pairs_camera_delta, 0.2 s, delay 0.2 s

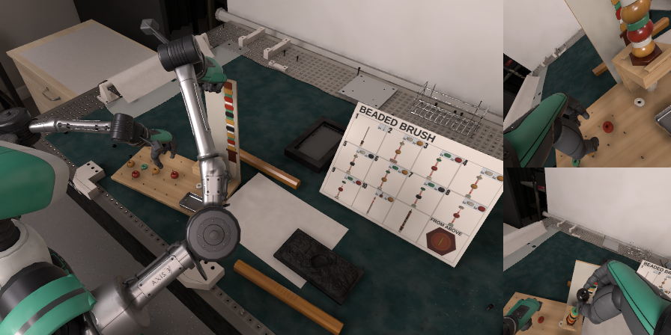R -132 -185 900, -29 47 83, 63 -56 54, 12, tips 16 27 124, 15 65 126, 7 44 67, -10 42 59, -21 40 54. L -266 -24 1166, 1 69 72, -56 60 -57, 23, tips 15 -21 124, 15 -73 125, 6 -44 75, -10 -41 66, -22 -39 60. Base. Camera 1706, -1 -70 -72

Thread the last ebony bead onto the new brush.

R: position x=-1 y=+1 z=+2 rotation rx=+0.1 ry=+0.0 rz=+0.0 grip=-12 thumb thumb_x=+0 thumb_y=+5 thumb_z=-1 index index_x=+0 index_y=-5 index_z=-1 middle middle_x=+0 middle_y=+0 middle_z=+0 ring ring_x=+0 ring_y=+0 ring_z=+0 little little_x=+1 little_y=+0 little_z=+0 | L: position x=+0 y=+0 z=+0 grip=+1 thumb thumb_x=+0 thumb_y=+0 thumb_z=+0 index index_x=+0 index_y=+0 index_z=+0 middle middle_x=+0 middle_y=+1 middle_z=+0 little little_x=+0 little_y=+1 little_z=-1 | base forward=+0 left=+0 turn_left=+0.0
